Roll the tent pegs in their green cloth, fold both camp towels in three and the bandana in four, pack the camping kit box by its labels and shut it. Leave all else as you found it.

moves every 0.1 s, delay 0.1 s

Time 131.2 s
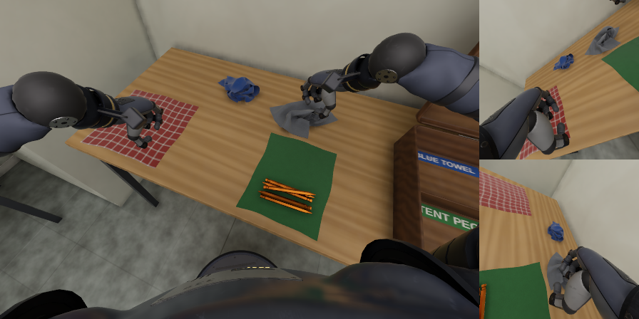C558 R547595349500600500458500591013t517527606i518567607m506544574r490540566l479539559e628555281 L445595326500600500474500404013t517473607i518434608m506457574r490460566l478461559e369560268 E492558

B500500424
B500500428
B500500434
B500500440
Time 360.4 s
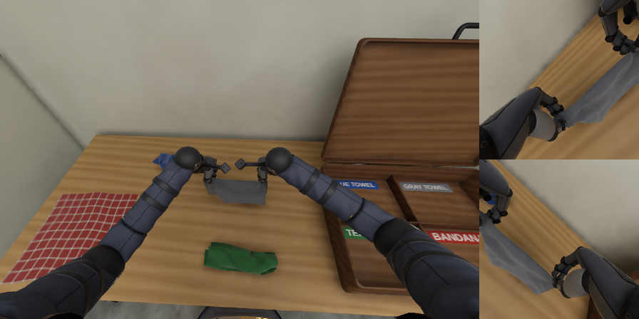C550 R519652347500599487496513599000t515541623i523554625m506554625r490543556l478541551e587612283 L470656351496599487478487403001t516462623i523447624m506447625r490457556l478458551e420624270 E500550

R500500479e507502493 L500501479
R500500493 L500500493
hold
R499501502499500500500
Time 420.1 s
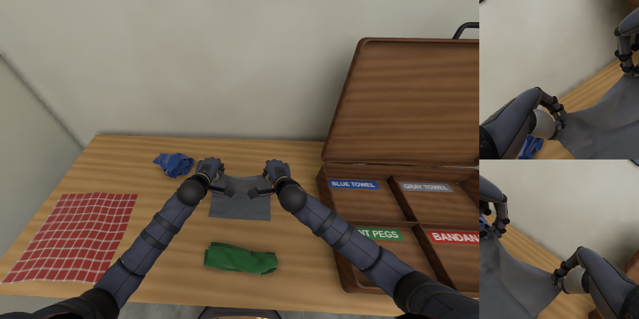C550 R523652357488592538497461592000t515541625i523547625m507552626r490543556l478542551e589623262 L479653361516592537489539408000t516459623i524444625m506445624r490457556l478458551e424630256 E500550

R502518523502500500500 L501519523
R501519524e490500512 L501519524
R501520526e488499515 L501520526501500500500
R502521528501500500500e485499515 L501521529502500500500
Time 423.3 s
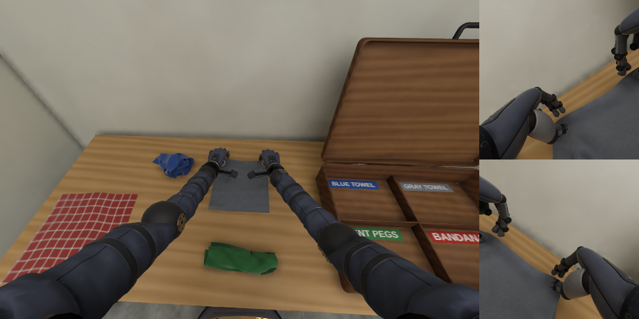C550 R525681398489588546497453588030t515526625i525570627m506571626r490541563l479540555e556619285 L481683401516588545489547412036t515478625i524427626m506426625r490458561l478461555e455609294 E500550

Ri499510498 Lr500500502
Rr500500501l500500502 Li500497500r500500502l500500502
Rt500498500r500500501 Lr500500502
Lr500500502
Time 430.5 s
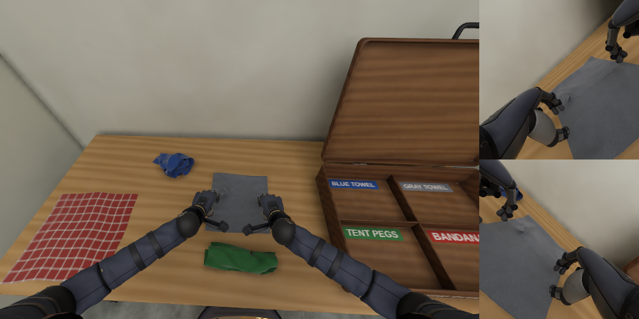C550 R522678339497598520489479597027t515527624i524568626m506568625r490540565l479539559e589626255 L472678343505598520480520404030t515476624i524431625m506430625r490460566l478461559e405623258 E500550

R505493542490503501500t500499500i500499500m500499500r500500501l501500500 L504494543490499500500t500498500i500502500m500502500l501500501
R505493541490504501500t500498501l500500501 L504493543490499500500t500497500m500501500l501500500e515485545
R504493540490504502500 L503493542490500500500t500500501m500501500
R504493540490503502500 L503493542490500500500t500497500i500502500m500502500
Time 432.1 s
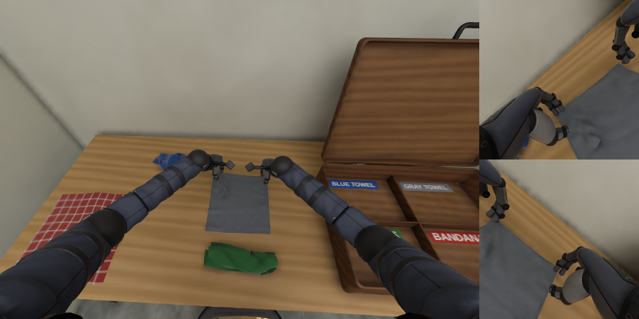C550 R525674369494600495498505600026t515527625i524567626m506567625r490540566l478539560e577617283 L475674374504600494481495402026t515474624i524433625m506433625r490460566l479461559e421611290 E500550

hold
hold
hold
Re503501503 L500499500e498502502
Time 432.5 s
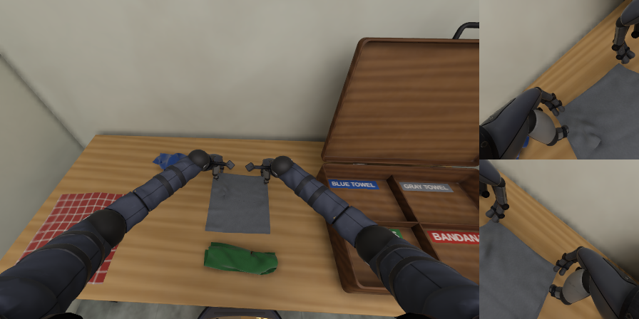C550 R525674369494600495498505600026t515527625i524567626m506567625r490540566l478539560e577617282 L475674374504600494481495402026t515474624i524433625m506433625r490460566l479461559e421611289 E500550

Re504504503 Le497505502
R501499500e504508503 Le496508502
Re504511502 Le495511502
R500499500e503513503 Le495513502
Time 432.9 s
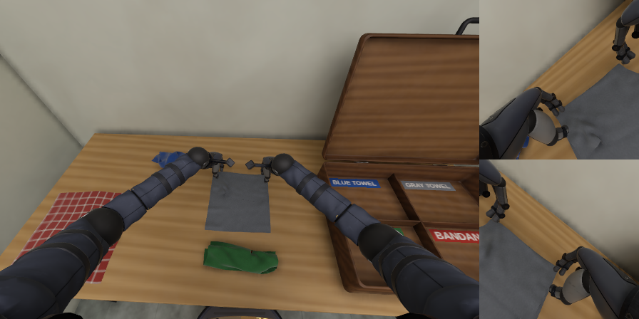C550 R525669369494600495498505600026t515527625i524567626m506567625r490540566l478539560e579615283 L475669374504600494481495402026t515474624i524433625m506433625r490460566l479461559e419610290 E500550

Re503514504 Le495514503
Re504515504 Le495514503
Re503515504 Le495515503
Re503515504 Le496514504
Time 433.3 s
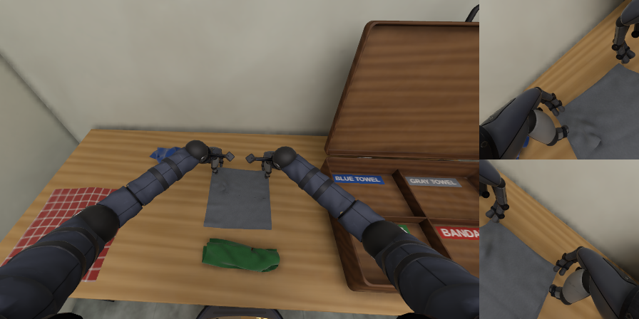C550 R525661369494600495498505600026t515527625i524567626m506567625r490540566l478539560e581614285 L475661374504600494481495402026t515474624i524433625m506433625r490460566l479461559e417608291 E500550

Re503515505 Le496514504
R500500500e502515505 Le496514504
Re502513505 Le497513503
Re501510504 L500500500e498510503
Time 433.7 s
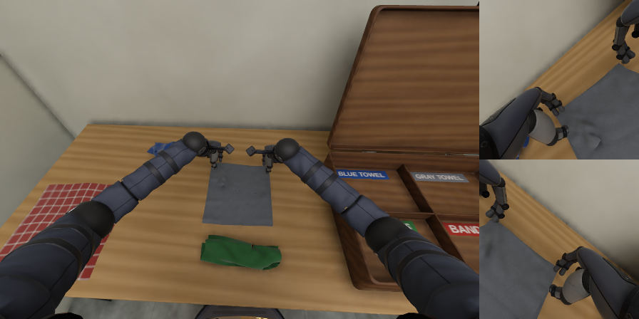C550 R525652369494600495498505600026t515527625i524567626m506567625r490540566l478539560e582612286 L475652374504600494482495402026t515474624i524433625m506433625r490460566l479461559e415606292 E500550

Re500508503 Le499507503
R500501500e500506502 Le499506502
hold
hold
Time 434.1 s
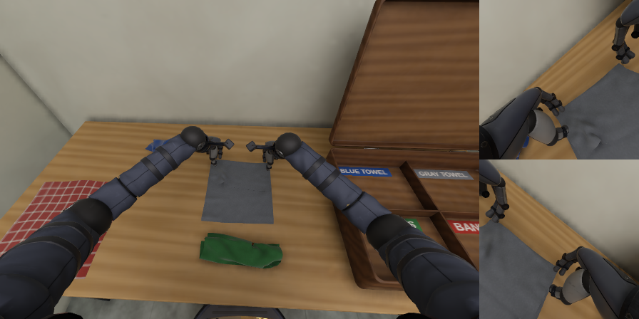C550 R525649369494600495498505600026t515527625i524567626m506567625r490540566l478539560e582611287 L475649374504600494481495402026t515474624i524433625m506433625r490460566l479461559e414605293 E500550

hold
hold
R498508512497500500500i500499500m500499500 L500509513497499500500t500499500m500499500
R497517526493501501500 L499517526494499500500t501495499i500502500m500501500
R496520533492501502500t500501500 L499520532493499499500t500499500i500499500m500499500
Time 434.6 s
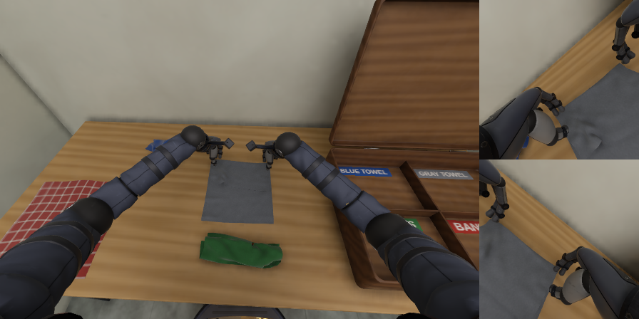C550 R524651373494599492498508600025t515527625i524567626m506567625r490540566l478539560e578609292 L475651379504599491482492402025t515473624i524433625m506433625r490460566l479461559e419603297 E500550

R496519530494501502500 L499520530493498499500t500496499i500502500m500502500
R498515517497500501500 L500515517t500502500i500501500m500501500
R500511504 L500510503i500501500
R500509498 L499509497
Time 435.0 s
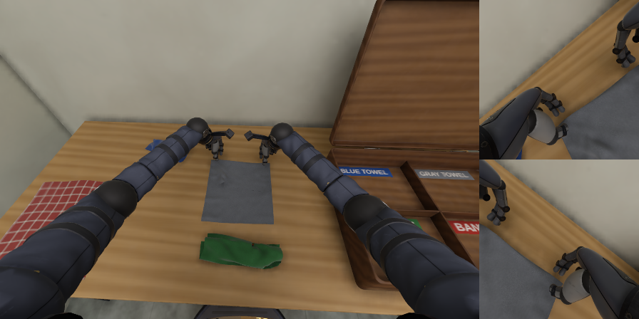C550 R523659382492598483499517599024t515528625i524566626m506566625r490540566l478539560e570606296 L475659387506598483484484403022t515471624i524434625m506434625r490460566l479461559e429600301 E500550

R500510498 L499510498
R500511500 L500511500
R500511500 L500511500
R500507499
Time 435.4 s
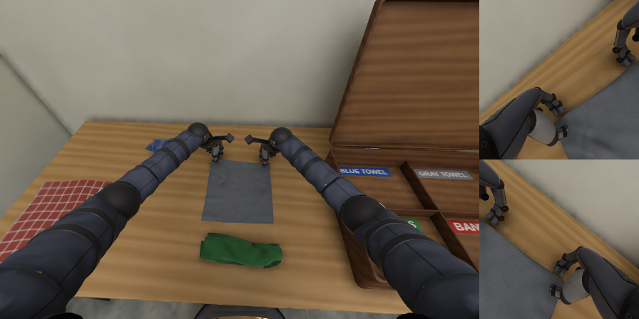C550 R523663382492598484499516599024t515528625i524566626m506566625r490540566l478539560e569607296 L475664387506598483484485403023t515473624i524434625m506434625r490460566l479461559e430601301 E500550

L501501499
hold
Rm500501501 L500501500
Ri500501500 Lm501499501
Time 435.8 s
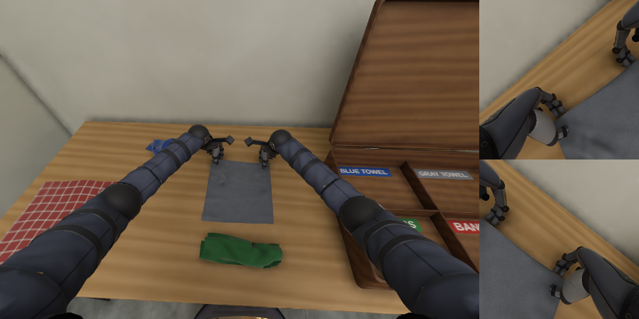C550 R523664382492598484499516599024t515528625i524566626m506566625r490540566l478539560e569607296 L475664387506599484484485402023t515473624i524434625m506435625r490460566l479461559e430601301 E500550

hold
Rt500506500i500495500m500496501 Lt500497501i500504500m500503501
R500501499 L500501499m500504500
R500502498i500494500m500495500 Lt500496500i500505500m500505500
R500502498t500504499i500497499m500498499r500500499 L500502498i500501500m500501500
Rt500508498i499496499m500497499r500500498l501500498 Lt500493498i499503499m500502499r500500499
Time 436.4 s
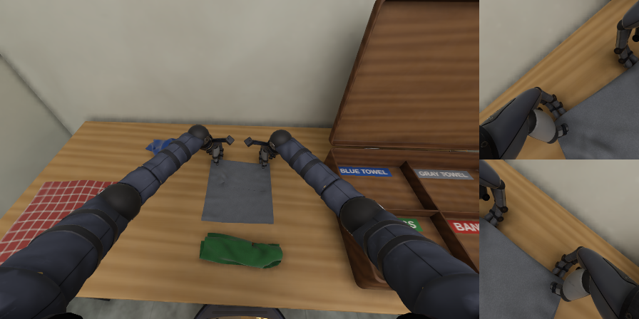C550 R523664382492598484499516599012t515533625i524561626m506561625r490540566l478539560e569608295 L475665387506599484484485402015t515469625i524439625m506439625r490460566l479461559e430602301 E500550

R500501499t499500500i500499500m500500501r499500500l501500500 Lt501489497i499504499m500504499r500500497l500500498
Rt500499500i500501500m500501501r500500501 Lt501488496i499505498m500505498
Rt500503500i500498500m500499500r500501500l500501500 Lt501492498r500500497l501500497
Rt501507498i500496499m500497499r500500497l500500497 Li500503499m500502499r500500497
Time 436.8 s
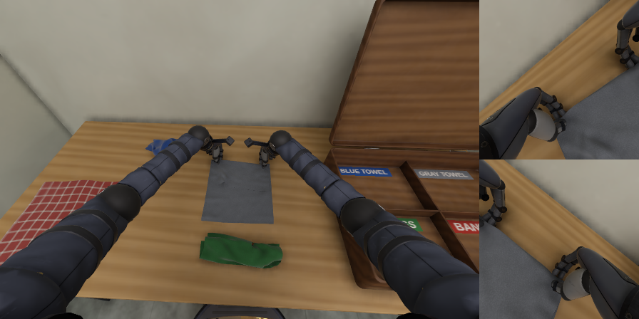C550 R523665381492598484499516599009t515535624i523559625m506559625r490540566l479539559e569608295 L474665386506598484484485403000t516458621i523443624m506443623r490460563l479461557e430602300 E500550

Rt500505498i500497499m500498499 Li500502500r500500497l501499498
Rt500502500i500499500m500499500r500500497l500500498 L500499500t500497499i500503500r500500497l500500498
R500500499t500499501r500500497l500501498 L500498499m500503500r500500497l500500498
Rt500498501i500501501r500501498 Lt500499500i500502500m500502500l500500498
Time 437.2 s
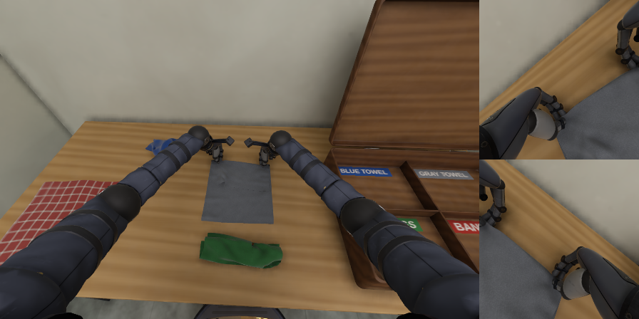C550 R523665381492598484499516599002t516540623i524556625m506557624r490540562l479540556e569608295 L475665386506598484484485403000t516458622i523443624m506443623r490460560l479461554e429602300 E500550

Rr500501500 Lt499501500i500501500m500501500r500499498l500499498
Rl501500501 Lt499501501
Rr500500502 Lt499502501i500499500m500500501r499498500l500499500
Ri500499500l500499502 Lr499499502l500500502
Rt500505499i500498499m500498500 Lt500496499i500502500m499502500
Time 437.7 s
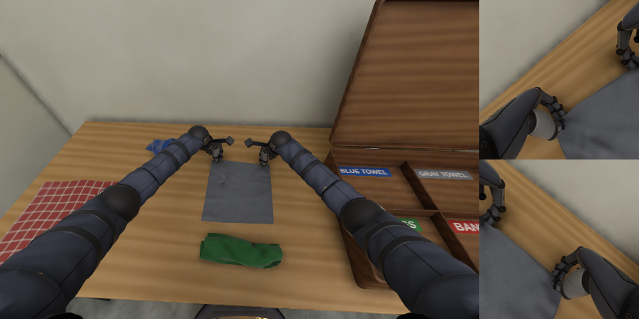C550 R523665381492598484499516599003t516539624i523556625m506557624r490541562l479540556e569608295 L475665386506598484484485403001t515460623i523444624m507444624r490459558l479459552e429602300 E500550

Rt501509497i499496498m500496499r500501498l500500499 Lt501492497i499505499m499504498r500499500l500499500
Rt501510496i499495498m500495498r500500497l501501498 Lt501492497m500504498r500499498l500499498
Rr500500497l501501498 Lm500504498
Rt500505498r500500497l501501498 Lr500499498
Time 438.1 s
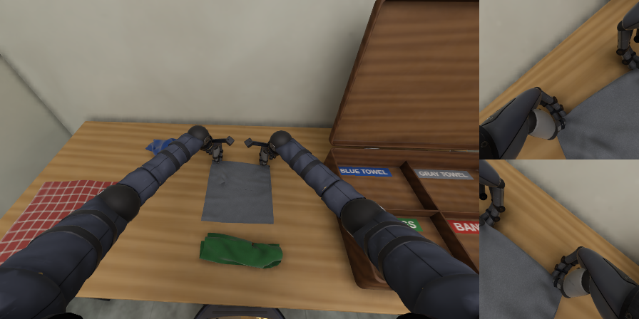C550 R523665381492598484499516599000t516545621i523554624m506554623r490541561l479540555e569608295 L475665386506598484484485403000t516459622i523445625m506445624r490458558l478459552e429602300 E500550

R499499500l500500498 Ll500500499
Rr500501497l500500498
Rl500500498 Lt500493498r500500499
Rl500501498
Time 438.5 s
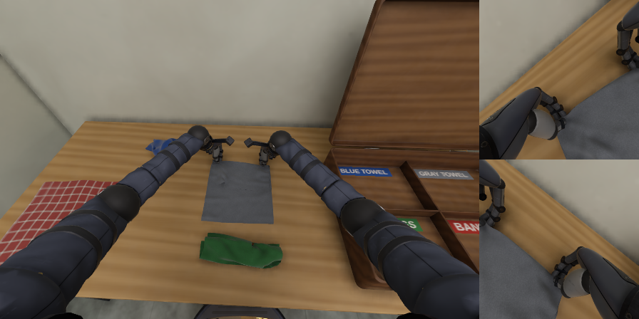C550 R523665381492598484499516599000t515546621i523554624m506553623r490542558l479541553e569608295 L475665386506598484484485403000t516459622i523445625m506445624r490457556l478459551e429602300 E500550

Rr499501499
R500496499 L500496499i499505499
R500488497501500500500 L499488497501500500500t500493497
R500482495502500500500r500501499 L499482495502500500500t500492497
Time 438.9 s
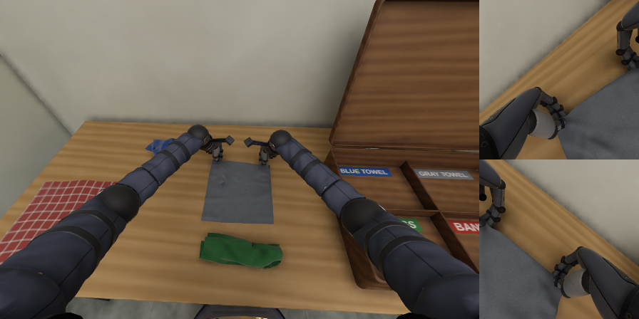C550 R523662380491598485499515599000t516545621i523554624m506553623r490543556l478542551e570608295 L474662385506599484484485402000t516458623i523445625m506446624r490457556l478459551e428602300 E500550

R501481494502500499500 L499480494502500500500i500505498m500504499
R500480494502500499500 L499480494502500500500
R500480495502500500500t499494503i501501501m500502502r500498507l501498506 L500481495502500500500
R500482494503500500500t499496503i501499501m500499502r500497510l501497509 L500482493503500499500m500504498
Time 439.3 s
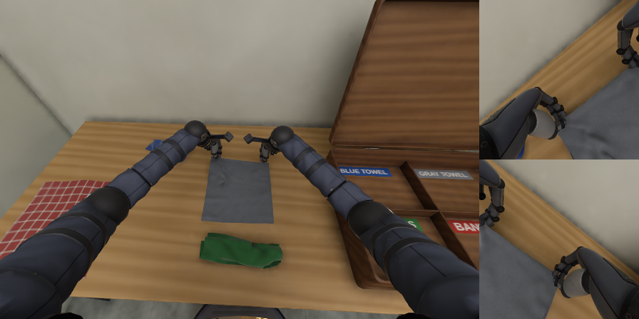C550 R523654378492599488499511599000t515544622i523554625m506554624r490542557l479541553e574608294 L474654383506599488484489402000t516459623i524446625m506446624r490457556l478459551e422602298 E500550

R499484490504500500500t500498502i500498501m500498502 L500483489504500499500
R499484486505500499500t500502501i500496501m500496501l500500503e515503492 L499484486505500499500e481502491
R500484485506500499500t501505499i499498499m500498499 L499484486506500499500
R499485485506500500500t501511496i499495497m499495497r500500498l500500498 L499485486506500500500
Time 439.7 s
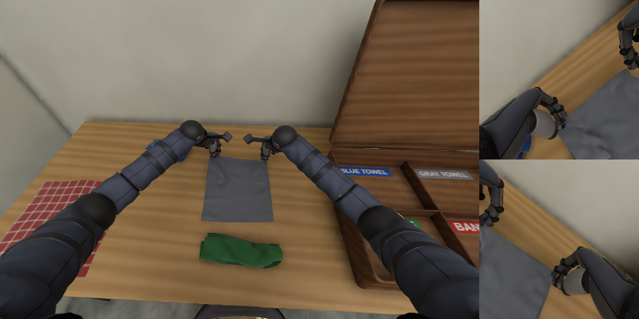C550 R523646374493600497499503600000t515542625i524552626m506552626r490540566l479539560e580609290 L474646378507600496484497401000t516459623i524446625m506446624r490457556l478459551e415603294 E500550

R499486485506500500500t501513496i498494498m499494497r500500497l501500497 L500485486506500500500
R500486486506500499500t501513495i498493498m499493497r500500497 L500486485506500499500
R499488484505500499500m500494497r500500497l501501497 L499488483505500499500
R499488483505500499500t501511496r500500497 L499489482505500499500
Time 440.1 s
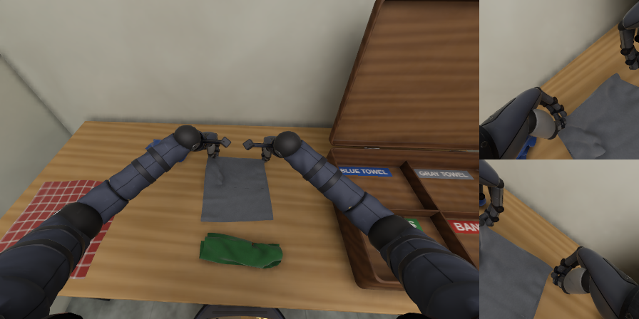C550 R523640367494600506499494600000t515545624i523551626m506551625r490540562l479539556e584611286 L474640372508600505484506401000t516459623i524446625m506446624r490457556l478459551e408605289 E500550

R498489482506499500500r500500497l500500498 L499489482506500500500
R499489482506499500500r500501497l500500498 L499489482506500500500
R500489482506499499500l500500498 L499489481506500499500
R499491486505500499500i499495498r500501498l500501498 L499491485504500499500
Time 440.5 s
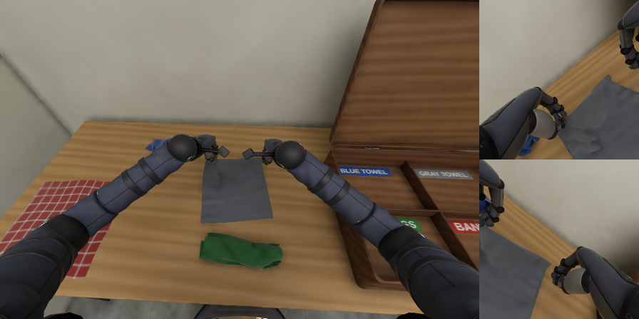C550 R522635360494599515498485599000t515544624i523551625m506551625r490541559l479540553e588613281 L473635364508599514484516402000t516458623i524446625m506446624r490457556l478459551e403607283 E500550

R499496493r500501498 L500495493502500500500
Rl500501499 L500499499
Rr500501499l500501499
hold
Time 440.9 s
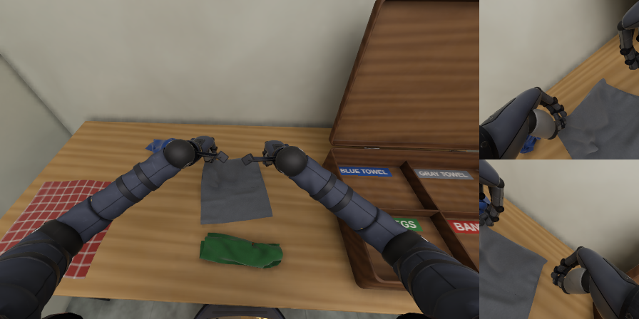C550 R522634358495598517498483599000t515544624i524551625m506551625r490542557l478541552e589614280 L473634362508598516484517403000t516458623i524446625m506446624r490457556l478459551e402607282 E500550

hold
hold
R500499500r499501500
R500499500
hold
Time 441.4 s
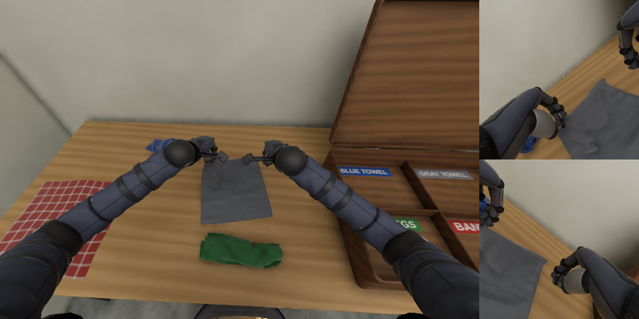C550 R522634358495598517498483599000t515544624i524551625m506551625r490543557l478541551e589614280 L473634362508598516484517403000t516458623i524446625m506446624r490457556l478459551e402607282 E500550

hold
hold
R501504507497500500500t501511496m499495498 L500506508497500500500
R502508515495500501500t501503498i500501499m500501499r500499502l500500501 L501513516495500500500
R502510519494500501500t500488500i501512501m500513500r501498506l500499503 L501516519494500500500
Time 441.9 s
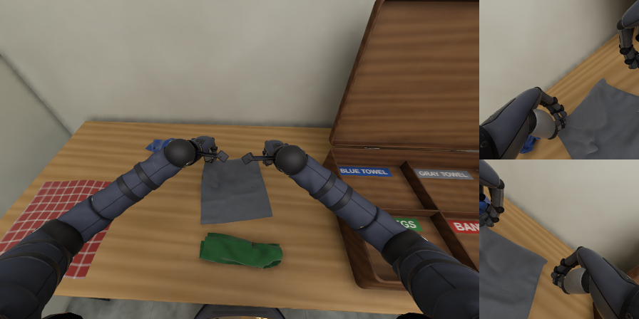C550 R522635360495599514498486599000t515544624i524551625m506551625r490543557l478541551e587613282 L473636365508599513484514402000t516458623i524446625m506446624r490457556l478459551e404607285 E500550

R503510518494500500500t500480501i500516501m500515500r500498508l501498507 L501515519494501501500
R502508517494500501500t500478501i500516500m500518501r500499506 L501514518494501501500
R502509516494501501500i499511499r500499503 L501514517494500500500
R503511516495501500500r500500502l500500502 L501518516495500500500
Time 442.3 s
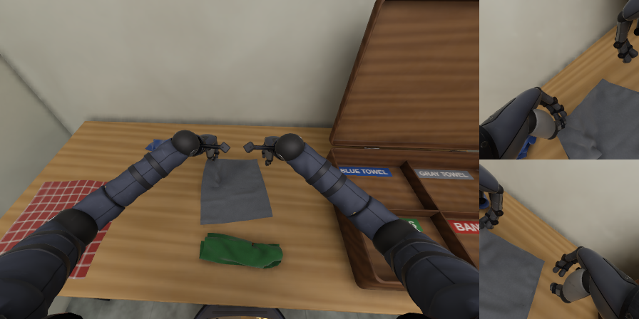C550 R523639367493600505499495600029t515525625i524568626m506569625r490540565l479539558e584611287 L474643372507600504483505402000t516458623i524446625m506446624r490457556l478459551e410606290 E500550

R502513516495500500500r500500501e493494511 L501522516495500501500
R502514517495500501500e493493511 L501524516495500501500
R502514516495500501500 L501523516495500500500
R502514515495500501500 L500523516495500500500
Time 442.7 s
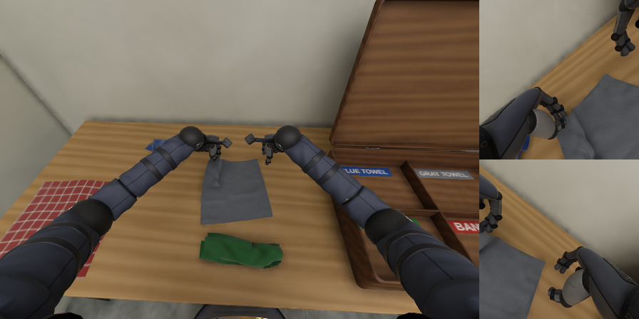C550 R524645374493600496499504600037t515521624i523572625m506573626r490540566l478539560e580608291 L474652379507600495483496401000t516459623i524446625m506446624r490457556l478459551e418605294 E500550

R502513514496500500500 L500521515496500501500
R501508509498500500500 L500513509
hold
R500499499500500500500
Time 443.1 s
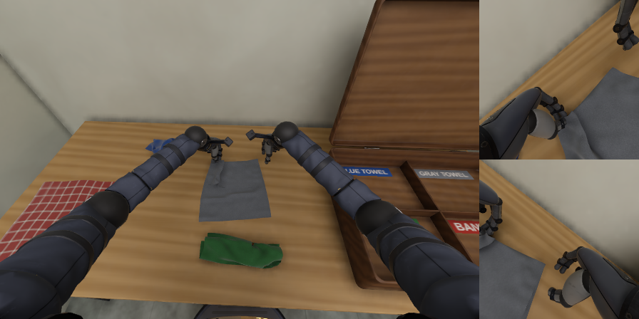C550 R525650379492599491499509600037t515521624i523572625m506573626r490540566l478539560e577607293 L474660384506599490483491402000t516459623i524446625m506446624r490457556l478459551e423604297 E500550

L500499499
hold
hold
R492505504500498502500t500502499m500499499
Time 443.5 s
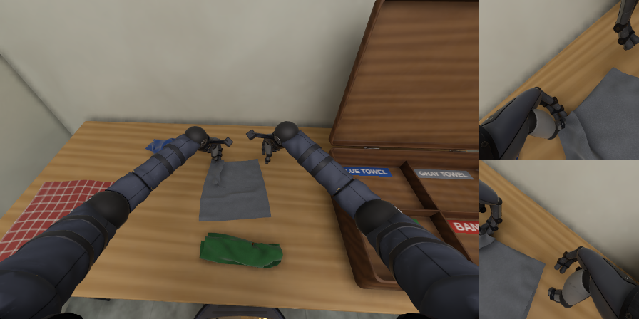C550 R525650379493599491499509600037t515521624i523572625m506573626r490540566l478539560e577607294 L474660384506599490483491402000t516459623i524446625m506446624r490457556l478459551e423604297 E500550

R483509508500495504500t500501500i500499500m500499500
R480511509501494504500m500499500
R480512509501494504500
R481512509501494504500
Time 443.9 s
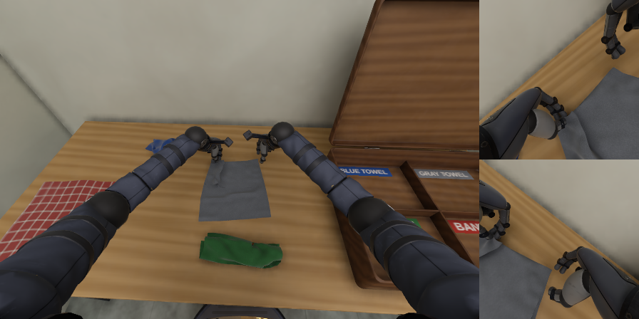C550 R518654382488599491491508599035t515522624i523572625m506571625r490540566l478539560e571607296 L474660384506599490483492402000t516459623i524446625m506446624r490457556l478459551e423604297 E500550

R482511508501494504500
R489510504501496503500
R497510501
R500511499500500500500
